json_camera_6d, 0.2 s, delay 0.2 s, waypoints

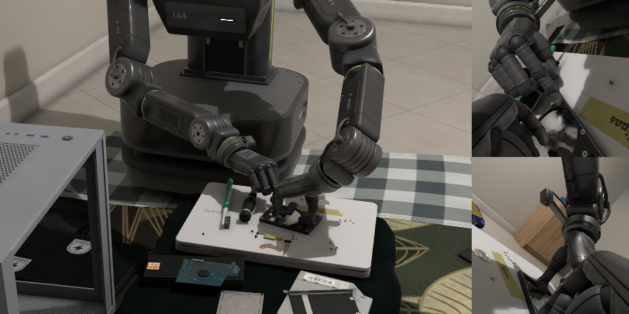R 75 84 1391, 36 93 -5, 54 -26 -80, 0, tips 18 37 67, 14 43 105, 5 36 62, -8 34 56, -19 32 50. L 104 120 1344, -12 91 40, 87 29 -40, 13, tips 14 -21 90, 14 -57 91, 6 -36 62, -8 -34 55, -18 -33 50. Camera 891, 2 -90 -43
{"right": {"position": [0.075, 0.084, 1.391], "rotation": [0.760, -0.263, 0.594, 0.538, -0.257, -0.803], "gripper": 0.000, "thumb": [0.018, 0.037, 0.067], "index": [0.014, 0.043, 0.105], "middle": [0.005, 0.036, 0.062], "ring": [-0.008, 0.034, 0.056], "little": [-0.019, 0.032, 0.050]}, "left": {"position": [0.104, 0.120, 1.344], "rotation": [0.477, -0.302, 0.825, 0.871, 0.288, -0.398], "gripper": 0.013, "thumb": [0.014, -0.021, 0.090], "index": [0.014, -0.057, 0.091], "middle": [0.006, -0.036, 0.062], "ring": [-0.008, -0.034, 0.055], "little": [-0.018, -0.033, 0.050]}}

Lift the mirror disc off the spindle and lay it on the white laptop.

{"right": {"position": [0.074, 0.086, 1.391], "rotation": [0.760, -0.262, 0.594, 0.539, -0.256, -0.803], "gripper": 0.000, "thumb": [0.019, 0.038, 0.068], "index": [0.013, 0.045, 0.106], "middle": [0.005, 0.036, 0.063], "ring": [-0.008, 0.034, 0.056], "little": [-0.019, 0.032, 0.051]}, "left": {"position": [0.101, 0.120, 1.345], "rotation": [0.478, -0.304, 0.824, 0.870, 0.293, -0.397], "gripper": 0.013, "thumb": [0.014, -0.021, 0.090], "index": [0.014, -0.057, 0.091], "middle": [0.006, -0.036, 0.062], "ring": [-0.009, -0.034, 0.055], "little": [-0.018, -0.033, 0.050]}}
